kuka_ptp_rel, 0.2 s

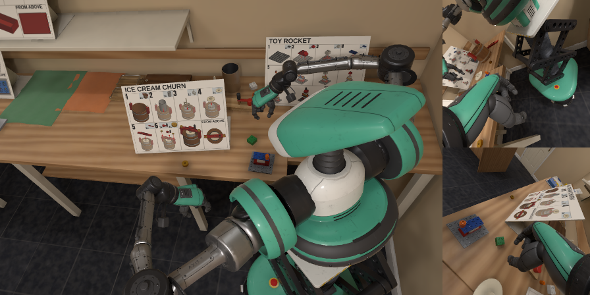R joints 111 54 -103 111 101 -49 -13, 488 -95 141, 1 -4 -100, 40 92 -3, 17, tips 15 25 125, 15 69 125, 7 44 75, -10 40 66, -21 39 59. L joints 59 110 -61 129 133 -74 -94, 275 316 121, 0 0 -100, 26 97 0, 29, tips 15 -16 124, 15 -77 125, 6 -43 74, -10 -40 66, -22 -39 59. Torso joints 207. Base. Camera -219 371 1076, 57 -21 -79, -49 -86 -12

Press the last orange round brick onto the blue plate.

R: PTP_REL {A1 2.04, A2 -2.31, A3 -2.63, A4 -5.00, A5 -2.79, A6 1.00, A7 6.58}
R: GRIP(16.4)
L: PTP_REL {A1 0.11, A2 0.12, A3 0.07, A4 0.03, A5 0.12, A6 -0.10, A7 -0.02}
L: GRIP(29.6)
SET_torso({t1 -0.8})
